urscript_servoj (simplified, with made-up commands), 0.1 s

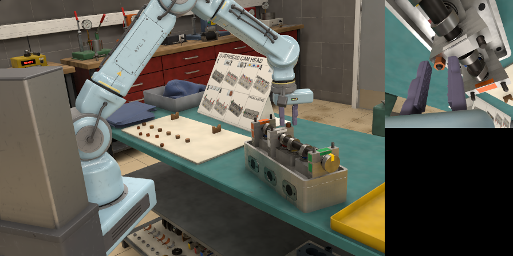R joints 41 38 -15 93 -4 59 -97, 407 -425 167, 0 -1 -100, -36 93 -1, 23. Torso joints 504. Base. Camera -688 -627 535, 87 39 -32, 38 -92 -9
servoj([0.7168, 0.6560, -0.2553, 1.6236, -0.0784, 1.0313, -1.6864])
rq_move(172)
set_torso([0.504])
set_base([0.000, 0.000, 0.0000])

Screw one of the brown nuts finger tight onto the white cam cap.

servoj([0.7790, 0.6494, -0.1704, 1.6225, -0.1408, 1.0233, -1.9255])
set_base([0.000, 0.000, 0.0004])
